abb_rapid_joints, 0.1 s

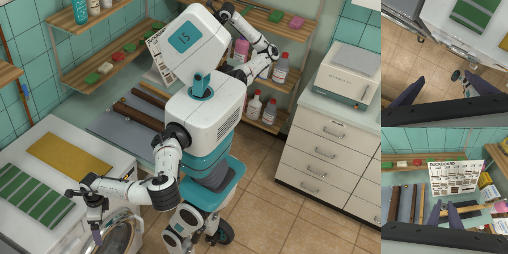R joints 143 98 -99 121 -94 102 33, 385 -485 1181, 57 -13 -81, -22 -97 -1, 21. L joints 55 135 -79 130 100 -64 35, 150 517 947, 0 0 -100, 64 -77 -1, 128. Torso joints 388. Base. Camera -519 990 2254, 38 -60 -71, -82 -57 5
T_ROB_R: MoveAbsJ [143.4,98.4,-99.0,121.1,-94.3,102.0,32.7], vmax, fine, tool0;
T_ROB_R: g_MoveTo 20.6;
T_ROB_L: MoveAbsJ [55.3,135.4,-78.6,130.2,100.1,-64.3,35.1], vmax, fine, tool0;
T_ROB_L: g_MoveTo 128.0;
Set_torso [387.9];
Set_base [0.0,0.0,0.0];

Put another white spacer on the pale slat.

T_ROB_R: MoveAbsJ [148.3,101.1,-104.6,119.4,-98.5,102.3,29.8], vmax, fine, tool0;
T_ROB_R: g_MoveTo 0.4;
T_ROB_L: MoveAbsJ [55.2,135.2,-79.0,130.2,99.8,-64.0,35.2], vmax, fine, tool0;
Set_torso [389.9];
Set_base [-0.1,0.0,0.0];
